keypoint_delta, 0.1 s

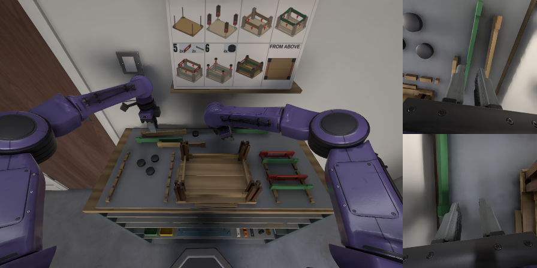R 140 522 486, 43 86 29, 12 26 -96, 32. L -223 480 495, 0 100 0, 1 0 100, 20. Base. Camera 591, 0 72 69, 100 0 0

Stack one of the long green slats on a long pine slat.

R522509521505488513509493515 L500500500500500500500500500 B500500500
